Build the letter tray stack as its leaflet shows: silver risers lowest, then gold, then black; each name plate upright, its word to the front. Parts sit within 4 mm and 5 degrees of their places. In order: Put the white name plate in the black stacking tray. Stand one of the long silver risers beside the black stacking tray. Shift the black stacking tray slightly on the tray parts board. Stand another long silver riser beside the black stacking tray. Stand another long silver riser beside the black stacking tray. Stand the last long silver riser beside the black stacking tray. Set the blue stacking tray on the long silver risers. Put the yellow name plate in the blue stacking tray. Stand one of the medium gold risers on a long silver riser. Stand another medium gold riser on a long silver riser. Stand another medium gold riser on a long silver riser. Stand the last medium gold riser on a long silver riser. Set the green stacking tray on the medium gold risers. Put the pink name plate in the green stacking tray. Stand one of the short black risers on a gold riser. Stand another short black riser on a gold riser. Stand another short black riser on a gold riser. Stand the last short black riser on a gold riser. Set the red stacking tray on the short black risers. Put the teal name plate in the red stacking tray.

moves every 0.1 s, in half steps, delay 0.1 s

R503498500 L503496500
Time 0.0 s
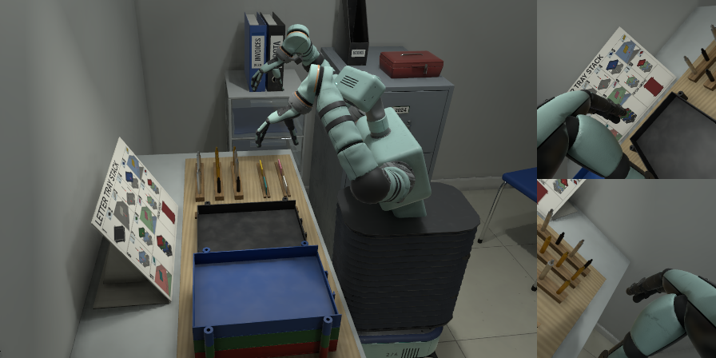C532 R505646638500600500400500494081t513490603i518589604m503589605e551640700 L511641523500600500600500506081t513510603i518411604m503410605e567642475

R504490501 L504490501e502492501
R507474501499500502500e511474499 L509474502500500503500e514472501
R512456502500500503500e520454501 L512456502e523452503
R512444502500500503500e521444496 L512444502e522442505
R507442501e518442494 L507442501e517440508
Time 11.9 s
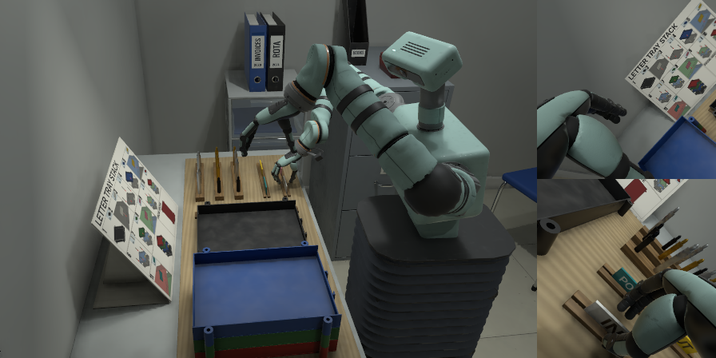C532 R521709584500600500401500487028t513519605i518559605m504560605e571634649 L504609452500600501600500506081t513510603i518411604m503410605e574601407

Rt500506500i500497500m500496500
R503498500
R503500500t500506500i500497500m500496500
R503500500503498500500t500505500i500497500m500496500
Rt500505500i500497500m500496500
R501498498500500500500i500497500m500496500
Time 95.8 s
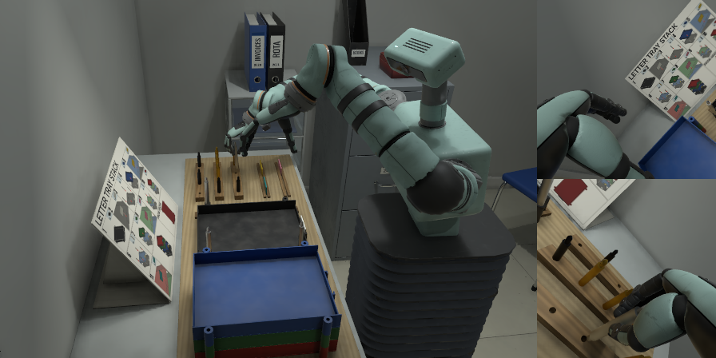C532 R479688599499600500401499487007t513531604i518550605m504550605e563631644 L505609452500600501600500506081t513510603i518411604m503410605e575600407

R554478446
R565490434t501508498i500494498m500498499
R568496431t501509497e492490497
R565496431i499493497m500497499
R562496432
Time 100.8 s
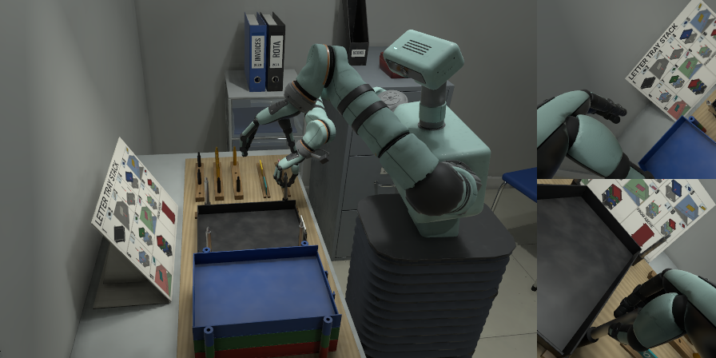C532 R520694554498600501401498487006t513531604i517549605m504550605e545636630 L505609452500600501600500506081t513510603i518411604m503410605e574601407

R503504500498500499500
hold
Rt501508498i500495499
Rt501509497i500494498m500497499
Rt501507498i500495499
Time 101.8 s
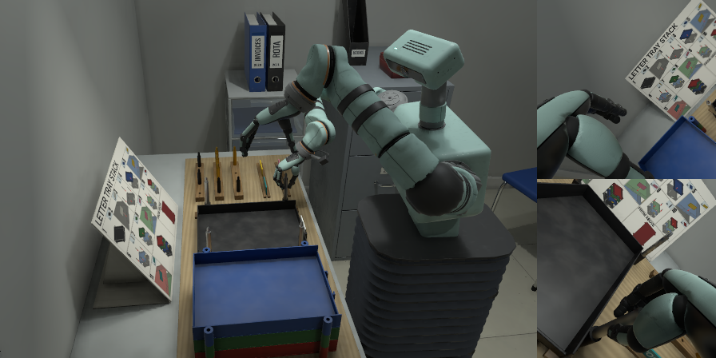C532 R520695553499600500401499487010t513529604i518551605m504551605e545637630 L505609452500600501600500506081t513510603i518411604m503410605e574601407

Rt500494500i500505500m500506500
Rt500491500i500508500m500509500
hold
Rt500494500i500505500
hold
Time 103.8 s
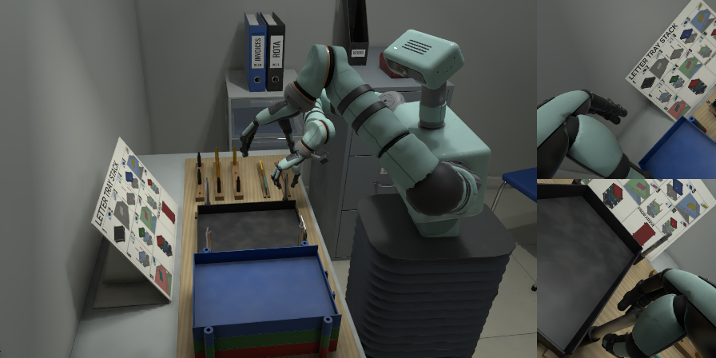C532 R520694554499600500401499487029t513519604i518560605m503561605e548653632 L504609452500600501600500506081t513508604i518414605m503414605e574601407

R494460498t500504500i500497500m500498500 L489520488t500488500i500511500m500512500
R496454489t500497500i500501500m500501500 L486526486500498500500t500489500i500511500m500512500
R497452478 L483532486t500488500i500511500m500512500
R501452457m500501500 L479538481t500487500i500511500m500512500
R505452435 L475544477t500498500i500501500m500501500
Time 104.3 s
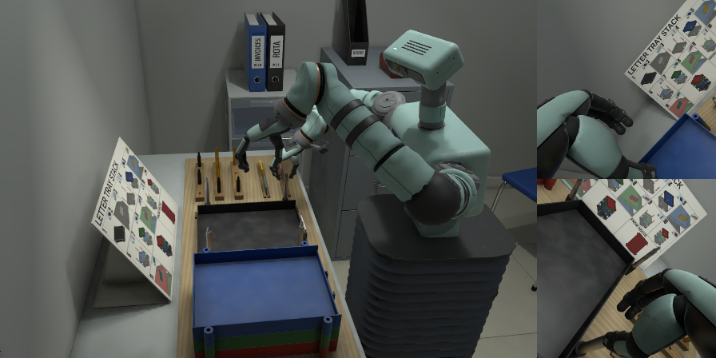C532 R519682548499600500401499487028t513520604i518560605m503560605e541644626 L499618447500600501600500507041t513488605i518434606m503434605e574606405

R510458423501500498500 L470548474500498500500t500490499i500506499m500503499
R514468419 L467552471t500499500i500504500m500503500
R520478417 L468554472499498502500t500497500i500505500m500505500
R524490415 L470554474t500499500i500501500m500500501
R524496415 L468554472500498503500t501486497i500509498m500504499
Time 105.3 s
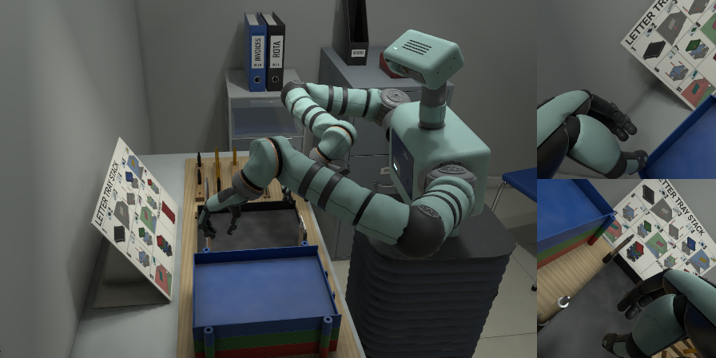C532 R527675503500600501401500487029t513519604i518560605m503560605e526629579 L480648432500600501599500510023t513477604i518443605m504441605e569619402

R526498416e512504415 L467556474500498500500
R526496416e519504418 L468554472
R529494416e524506419 L470552474499498502500
R529494416 L472554475
R526496416 L472558478500498503500
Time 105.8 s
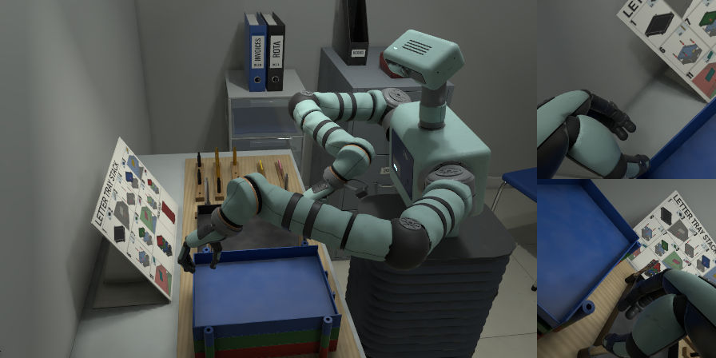C532 R535675477500600501401500487029t513519604i518560605m503560605e533628549 L470666423501600501599499512029t512481604i518440605m504440605e563629403

R525498417 L475556483
R520516429 L484556488499498502500
R514536447e528530456 L492552494
R508550471e516540474 L498544499
R503552490 L503540502
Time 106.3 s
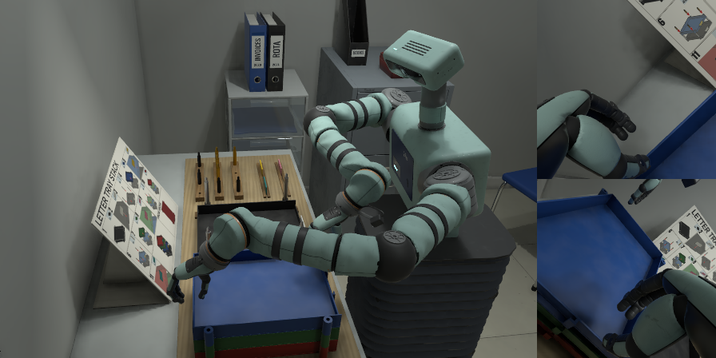C532 R539682459500600501401500487029t513519604i518560605m503560605e541633534 L465682419500600501599500513029t512481604i518440605m504440605e561636405

R501548498 L503536502
R502538501e501518498 L502528504
R503526502 L503520502
R505514504 L505512504
R503506502 L505504504
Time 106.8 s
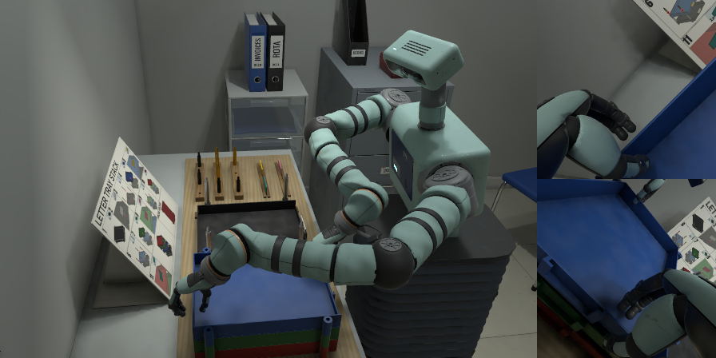C532 R540693459500600500401500487029t513519604i518560605m503560605e542638533 L465690419499600501599500513029t512481604i518440605m504440605e561640404

hold
R502498504
hold
hold
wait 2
R502496504 L505492504
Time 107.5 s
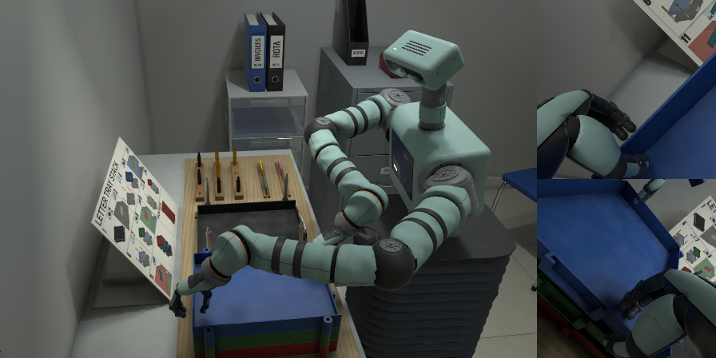C532 R540693459500600500401500487029t513519604i518560605m503560605e542638533 L465690419499600501599500513029t512481604i518440605m504440605e561640404

hold
hold
hold
Rt500503500i500497500m500497500 Lt500496500i500504500m500503500
Rt500504500i500496500m500495500 L500496503t500495500i500505500m500505500
Li500506500
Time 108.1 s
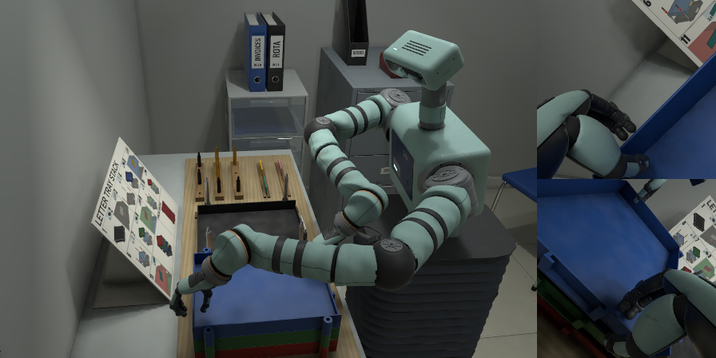C532 R539693459500600500401500487026t513520604i518559605m504559605e542638533 L466690420499600501599500513026t512480604i518442605m504441605e561640404

Rt500503500i500496500m500495500 Lt500496500i500506500m500505500
Rt500503500i500496500m500495500 Lt500496500i500506500m500505500
Ri500496500m500495500 Li500506500m500505500
Rt500503500i500496500m500495500 Lt500496500i500506500m500505500
Rt500503500i500496500m500495500 Lt500496500i500506500m500505500
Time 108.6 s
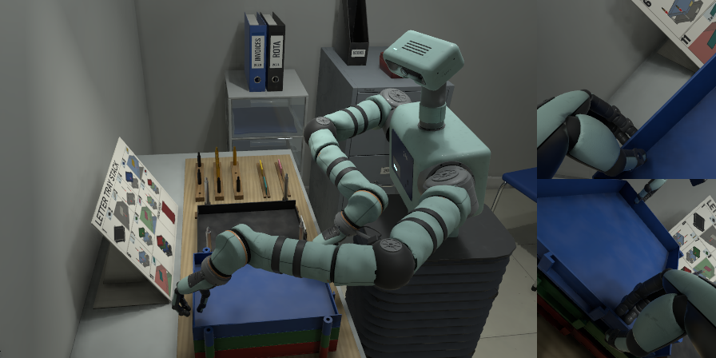C532 R539693459500600500401500487014t513525604i518552605m504551605e542638533 L465690420499600501599500513011t512473604i518451606m504449605e561640404

Rt500503500i500496500m500495500 Lt500496500i500506500m500505500
Rt500503500i500496500m500495500 Lt500496500i500505499m500505500
Rt500503500i500495500m500495500 Lt500496500i500502499m500505500
Rt500503500i500495500m500495500 Lt500496500m500505500
Rt500504500i500495500m500499500 Lt500497499i500504499m500501499
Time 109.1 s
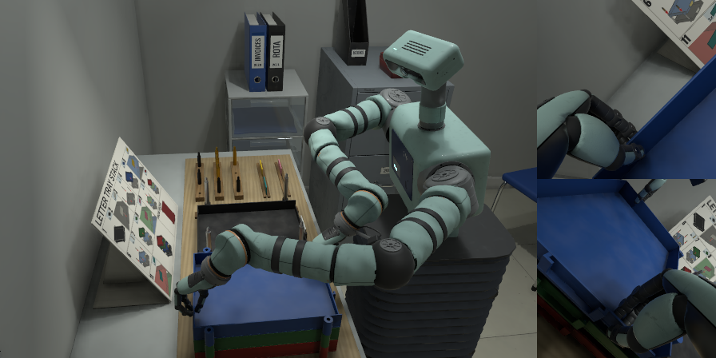C532 R539693459500600500401500487004t513529604i518546605m503544606e542638533 L465690420499600501599500513001t513469605i518456606m503456606e561640404

Ri500496500 Lt501490496i499509497m500502498
Rt499504500 Lt502483493i499514495m500505497
Rt500503499i500497499m500496499 Lt502481492i498514494m500506497
Rt501511496i499492496m500494497 Lt502481492i497514494m501506497
Rt502518492i499488494m500492496
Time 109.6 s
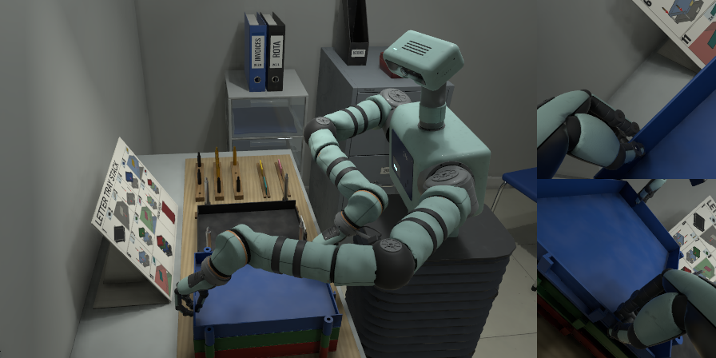C532 R539693459500600500401500487000t513531604i518543605m503543605e542638533 L465690420499600501599500513000t514468604i522458605m503457605e561640404

Rt502519492i499488494
Rt502519492i498488495m501493497
hold
hold
Rt501520491i494489494
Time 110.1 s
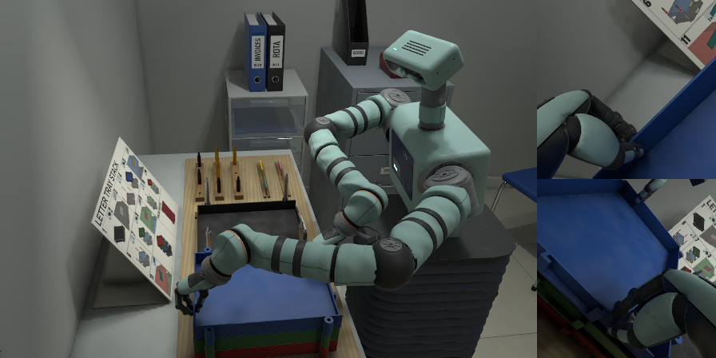C532 R539693459500600500401500487000t514531604i522541605m503542605e542638533 L465690420499600501599501513000t513468604i518458606m504457605e561640404

hold
hold
R502494504 L502494501
R502492504 L500492503
R503490502 L500490503
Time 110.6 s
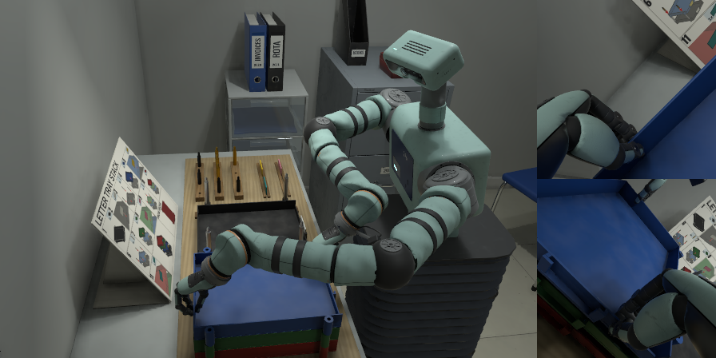C532 R539693459500600500401500487000t513532604i516542605m503543606e541638533 L465690420500600501599500513000t513468604i518458605m504457605e561640404

R503490502 L502488504
R503488502 L503486502
R503486502 L503484502
R503486502 L503486502
R503488502 L502488504
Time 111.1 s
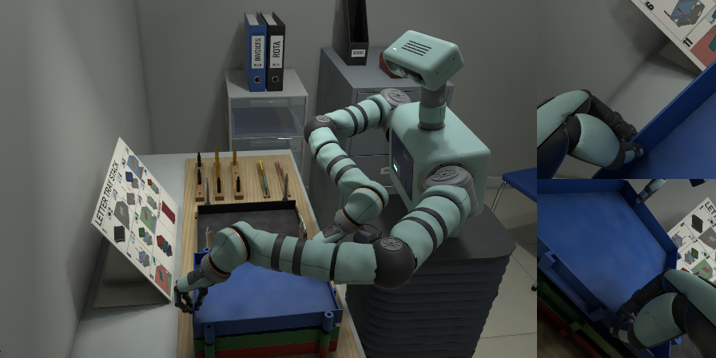C532 R539691459500600500401500487000t513532604i516542605m503543606e542637533 L465688420499600501599500513000t513468604i518458605m504457605e561639404

Rt502518492m501492495 L502490504
hold
Lt503480491m499504498
hold
hold
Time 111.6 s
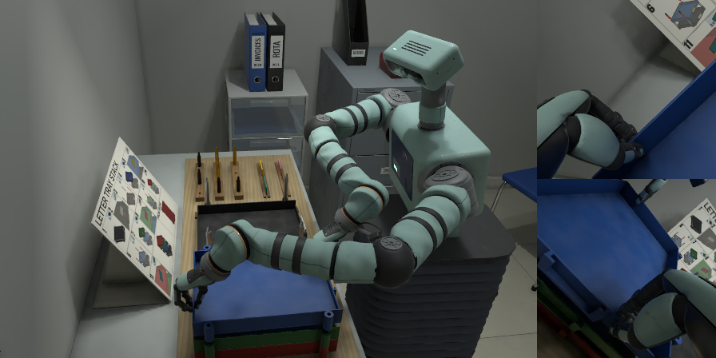C532 R539690459500600500401500487000t513532604i516542605m505542605e542636533 L465687420499600501599500513000t513468604i518458606m503457605e561639404

R502490504 L503488502
R502482504 L503482502
R503476502e500498500 L502476501
R503470502e500502500 L502468501502500501500e496486505
R503464502502500501500e501506498 L502462504
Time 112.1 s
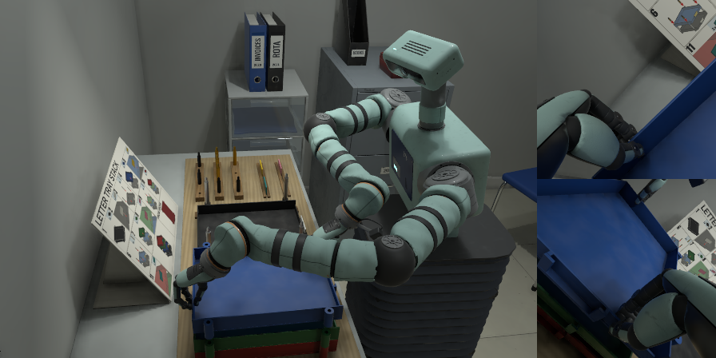C532 R539686459500600500401500487000t513532604i516542605m505543605e541635533 L465683420499600501599501513000t513468604i518458606m503457605e561636404

R505458504e502504497 L503456505502500501500
R504454508502500501500e500492500 L504450508502500501500
R502450514502500501500e498472506 L503444515502500501500
R499458533502500501500e488454521 L501452531502500501500
R497466552e480450535 L497462552
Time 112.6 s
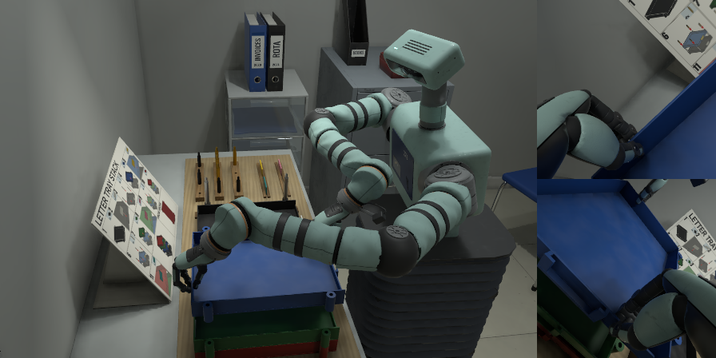C532 R539675462498600502401499486000t513532604i516542605m505542605e540629536 L465671423498600503599502513000t513468604i518458606m503457605e561631405

R496478563e474468548 L495478565
R495490570e473482553 L494490569
R494494575e472488557 L495494570
R495496573e474494558 L496498569
R494494572e478492559 L494494572
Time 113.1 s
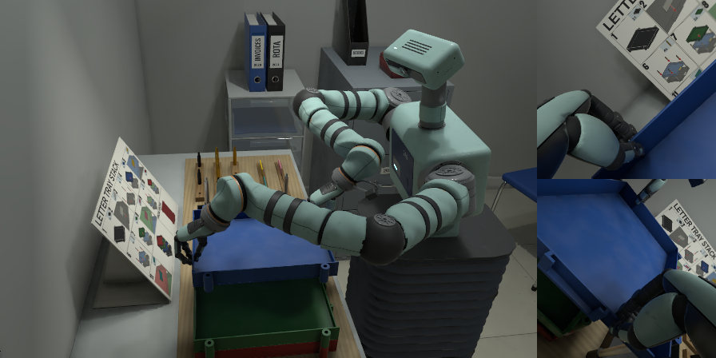C532 R537673479498600501401498486000t513532604i516542605m505543605e534623548 L463670439498600503599502513000t513468604i518458606m503457605e556630410

R494496572e481494559 L494494572
R492496571e483498560 L494496572t502481492i498515493
R492496568e485500560 L492498571
R494496569e489500562 L494496572
R494496572e492502568 L495496570
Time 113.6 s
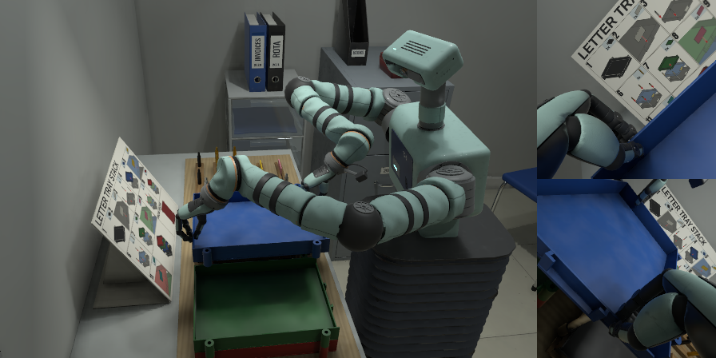C532 R535673498498600502401499486000t513532604i516542605m505542605e529621566 L461670459498600503599502513000t513468604i518458606m503457605e548630418

R492496571e494506569 L495494570
R492496571e497510572 L494494572
R492498571e500512574 L492498571
R491496569e504512575 L491492572
R495496567e508514573 L496496569
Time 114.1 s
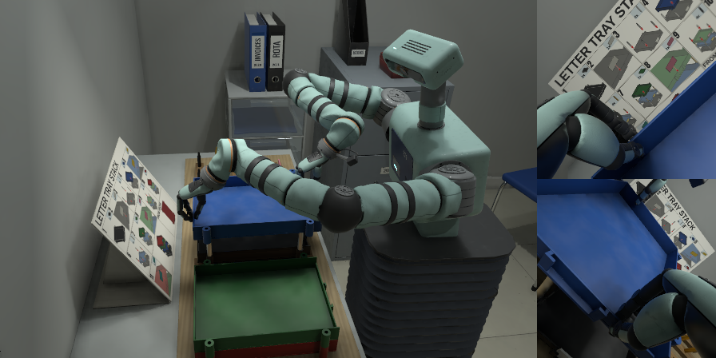C532 R532673519499600502401499486000t513532604i516542605m505542605e528623590 L458670480498600503599501513000t513468604i518458606m503457605e540629434

R496492563e512512571 L499494563
R496494556 L499494556
R498498547 L500498548502500501500
R497498539 L499496540
R497498533 L499496530
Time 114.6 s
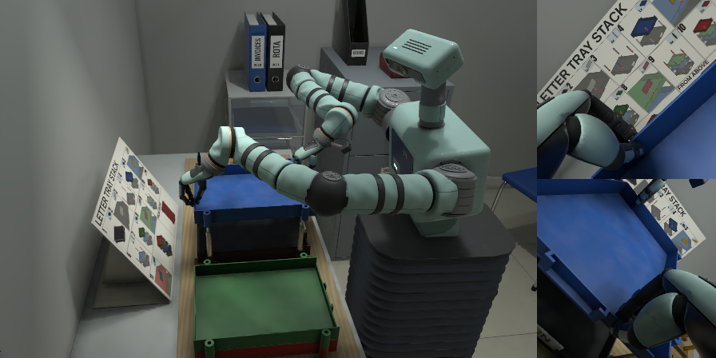C532 R531673534499600502401499486000t513532604i516542605m505542605e532625607 L457670495498600503599502513000t512468604i518458606m503457605e536629445

R497498526 L500496523
R501498518502500501500 L502498520
R503500510 L503500510
R502502504 L503502502
R503502500
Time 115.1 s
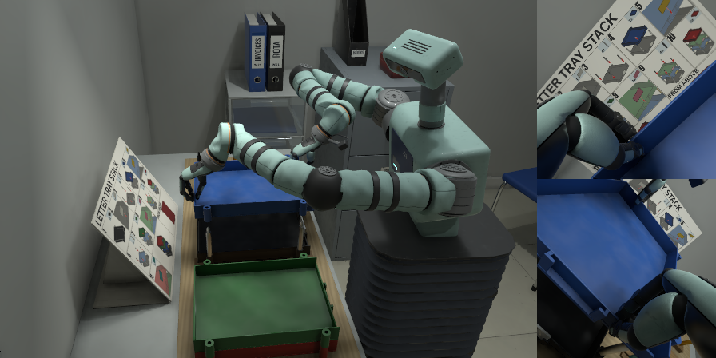C532 R530674539498600502401498486000t513532604i516542605m505542605e534627612 L456671499498600503599502513000t513468604i518458606m503457605e535630449

hold
hold
hold
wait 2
R505496497t503519492i500488495m499491496 L505496497
hold
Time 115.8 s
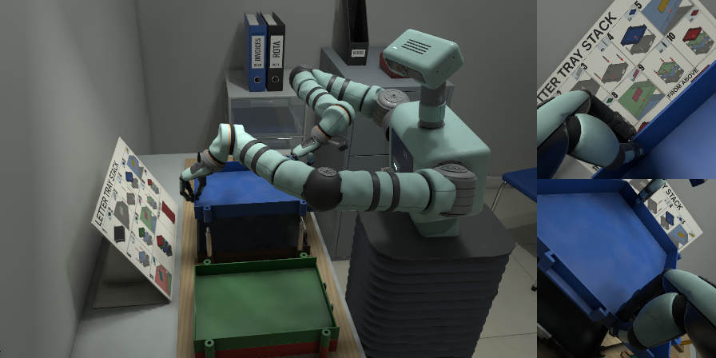C532 R530674539498600502401498486000t513532604i517542605m504542605e534627612 L456671499498600503599502513000t513468604i518458606m503457605e535630449

Ri500489495m500492496
Ri497492497m502496498
Ri496494498
Rm501494497
R500498500i498489495m501492495 L503496500
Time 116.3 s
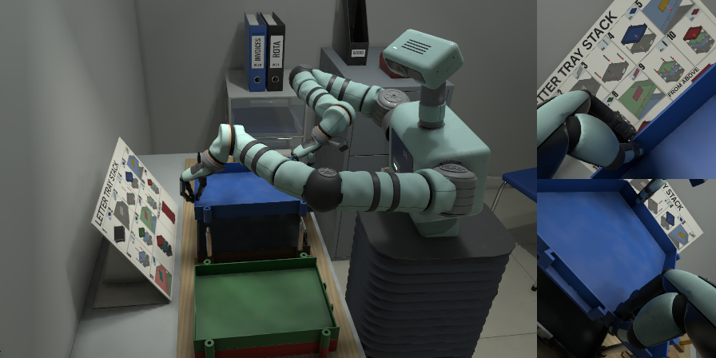C532 R530674538498600502401498486000t514533604i518543606m503543606e534627612 L456671499498600503599502513000t513468604i518458606m503457605e535630449

R500500500502500501500 L503498500502500501500
R502502501 L502502501
R502502501502500501500 L503504500502500501500
R502502501i498490495m499491495 L503502500502500501500
R503502500502500501500 L503502500
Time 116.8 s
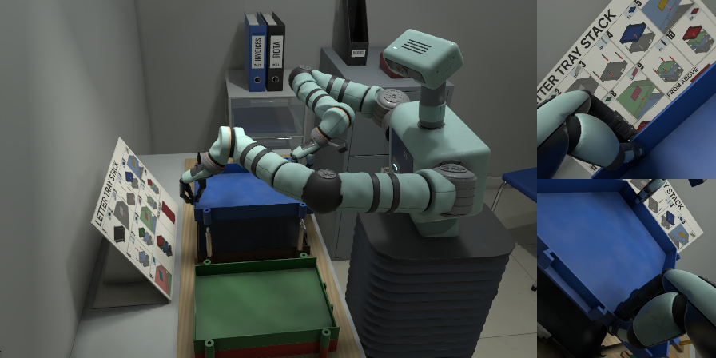C532 R530676539497600504401498486000t514532604i519542605m504543605e534628612 L456673499497600505599502513000t513468604i518458606m503457605e535631448

R503504500 L504502501
R503504500i498490496m502494497 L506502499
R504504498m502495498e496518499 L504502498
R504504498 L501502498
R501504498m501493496 L503502500
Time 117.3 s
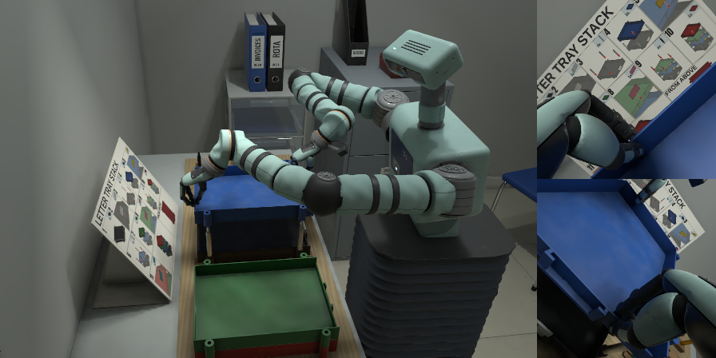C532 R530678539497600504401498486000t514532604i519543605m502543606e533630611 L456675499497600505599502513000t513468604i518458606m503457605e535632448

R503502500 L503500500
R504504501 L506504499
R504504501e499524502 L506504499
R503502500e499528502 L504504498
R503504500e500524500 L503506500
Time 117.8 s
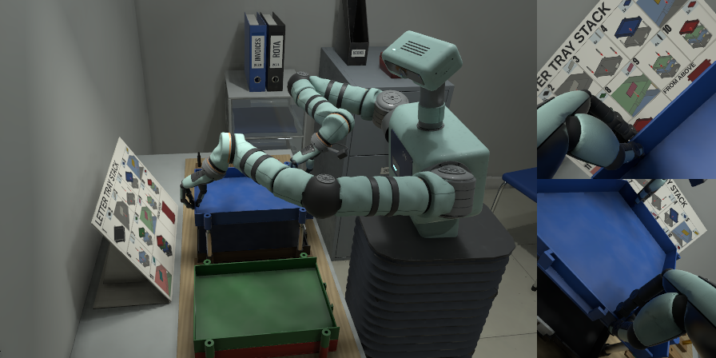C532 R530680539497600504401498486000t514532604i519542606m502543605e533634612 L456677499497600505599502513000t513468604i518458606m503457605e535633448

R503504500e500520500 L503504500
R504506498t501518492e500518500 L506504499t501480491
R504504498e500516500 L506502499
R503502500e502512501 L504502501
R503504500 L503502500
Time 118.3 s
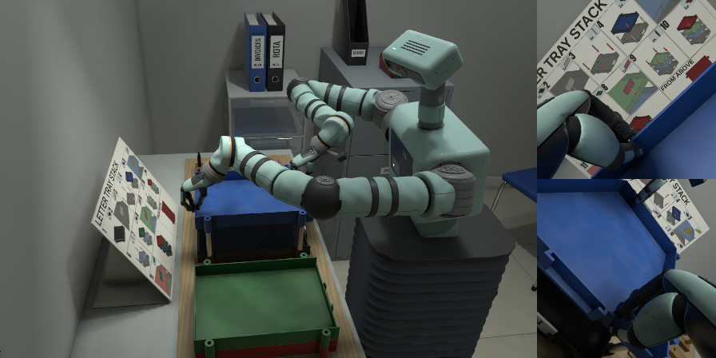C532 R530682539497600504401498486000t514532604i519542605m502543605e533638611 L456679499497600505599502513000t512467604i518458606m503457605e535634448

R503502500 L501500498
hold
L504498498
hold
hold
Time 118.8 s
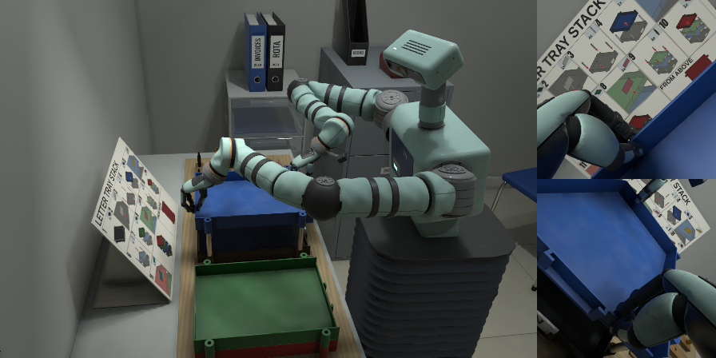C532 R530683539497600504401498486000t514532604i519542605m502543605e533638611 L456680499497600505599502513000t512467604i518458606m503457605e535635448

R503500500
Rt500518492i498489495m502492496 L503500500
R503502500 L503502500
R501504498 L501504498
hold
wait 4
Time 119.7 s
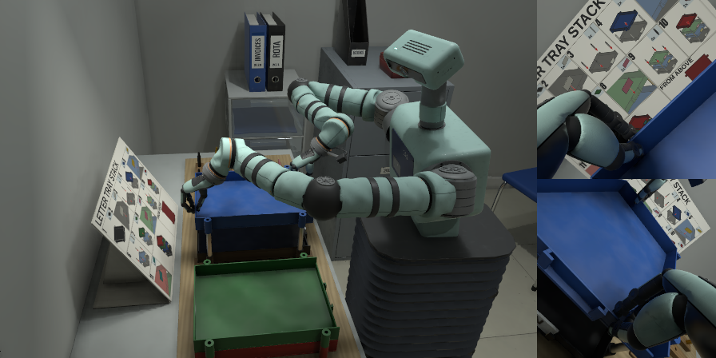C532 R530683539497600504401497486000t514531604i521541605m503542605e533639611 L456680499497600505599503513000t512467604i518457606m503457605e535635448

Rt500510497i497495498m501496498 L503502500t501490496i499508497m501502499
R501500498t500501500i500500501m500499500 L503500500t501500500i500501500m500501500
R501498498t500499500i501501500m500501500 L501498498t500501500i500499500m500499500
R503498500t500499500i501502500m500502500 Lt500502500i500498500m499498500
Rt500499499i501502499m500503499 L503498500t500502500i500497500m500497500
R503496500t500498500i502506501m500504500 Lt500502500i500496500m500497500
Rt499492500i501514500m500511500 Lt500508500i500485499m500491500
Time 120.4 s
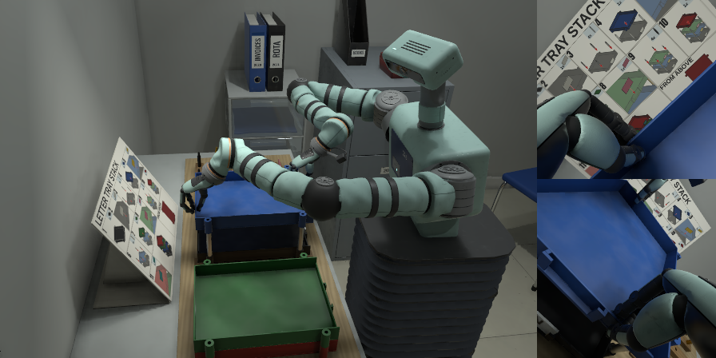C532 R530683539497600504401498486003t514528604i521542605m503545605e532638611 L456680499497600505599502513004t512471604i518457606m503454605e535635448

Rt499485500i498521498m500512500 Lt500514499i501479498m500487500
Rt499489500i498516499m500512500 L503496500t500510500i500482498
Rt500496500i497509499 Lt501504500i500492499
Li500499501
Rt500502500i498499500 Li500502501m501499500
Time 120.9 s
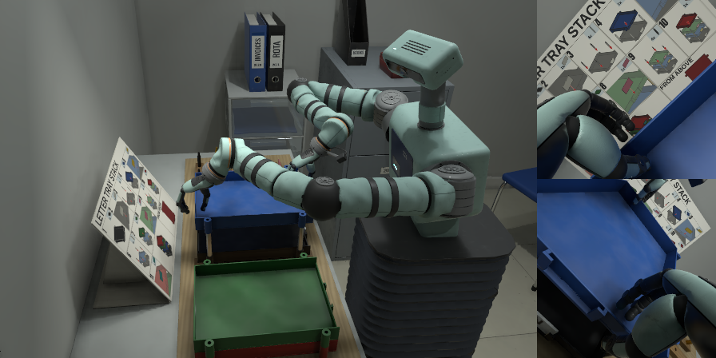C532 R530683539497600504401498486030t513517604i519561605m503559605e533638611 L456680499497600505599502513029t513482604i518439605m503441605e535635448

R503492500 L503492500
R501484498t500501500 L503484500
R501474498 L503474500
R500462500 L503464500
R495456506e508480512 L503458492
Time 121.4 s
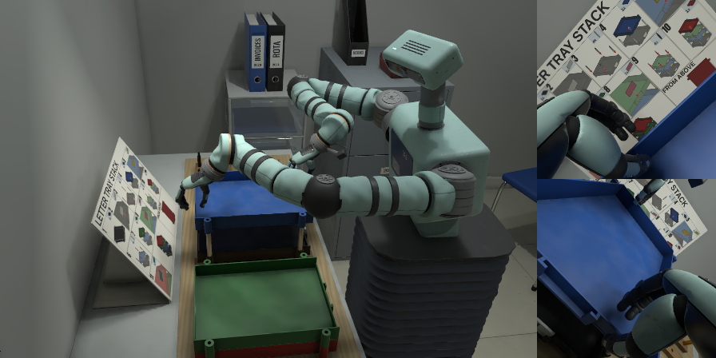C532 R529678539497600504401498486028t513519604i518560605m503559605e533634612 L456675499497600505599502513028t513481604i518440605m504441605e535632448

R486454514e514488527 L505454481
R474464530498500499500e524504547 L507462465
R459480549497500498500e536528567 L509482443
R451492561497500498500e544540573 L510496429
R449496564497502498500e549538567 L512496420498500499500e521496445
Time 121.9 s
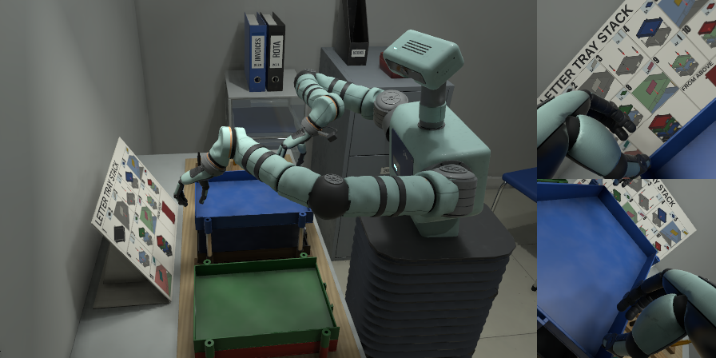C532 R520671549499600502401499486028t513519604i518560605m503559605e541636626 L457668487497600505599503513028t513481604i518440605m504441605e538629438

R455502566 L515498417
R462508570497500500500 L514498414498500499500
R469518575 L514502414
R476522578 L513500416498500499500
R482526580 L512502418
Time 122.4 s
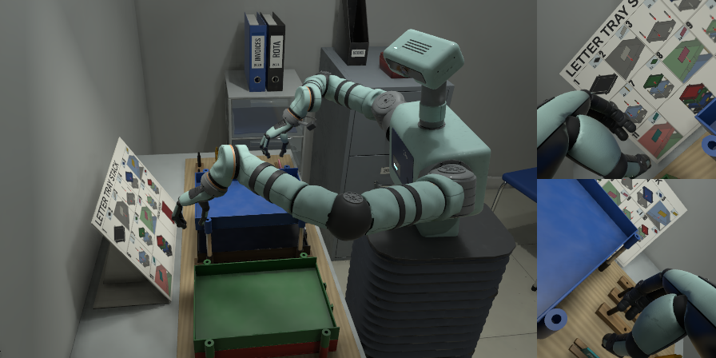C532 R510675570500600500401500486028t513519604i518560605m503559605e559642642 L460669464497600503599502513028t513481604i518440605m504441605e546630422

R484528582 L509500421498500499500
R483528579 L511500419
R485528577 L514502419498500499500
R485528577 L515504417
R485528577 L516502416498500499500
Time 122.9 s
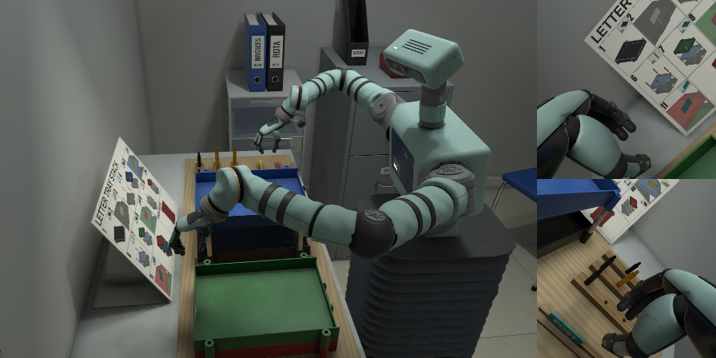C532 R505683592500600500401500486028t513519604i518560605m503559605e577638652 L463670441498600502599501513028t513481604i518440605m504441605e554631411

R485530577 L515502417
R486536576 L512506420498500499500
R490544564 L511518432
R494554546 L509536451498500499500e512510489
R496558527 L506546469
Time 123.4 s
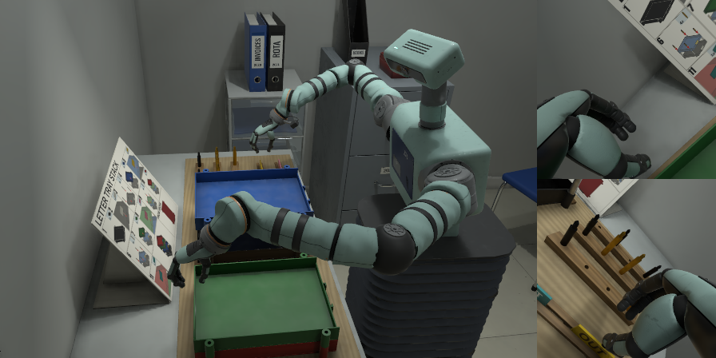C532 R501695610500600500401500486028t513519604i518560605m503559605e584636654 L465676422499600501599500513028t513481604i518440605m504441605e561633405

R496556512 L504544488
R498548503 L504538495
R501536498 L504532498
R504524498 L503522500
R504516498 L503514500
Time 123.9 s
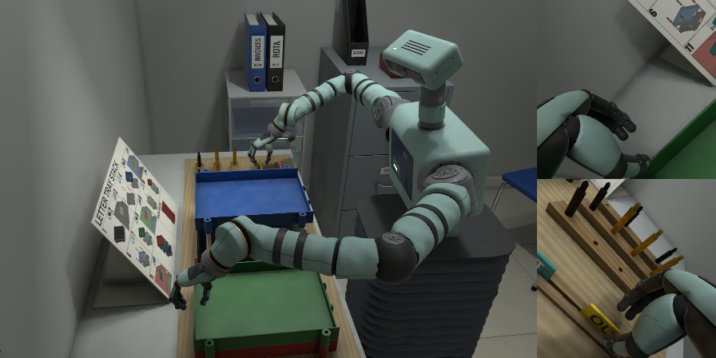C532 R500707612500600500401500486028t513519604i518560605m503559605e583644654 L466686420500600501599500513028t513481604i518440605m504441605e561637404

R504508498 L503508500
hold
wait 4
R500496500
hold
hold
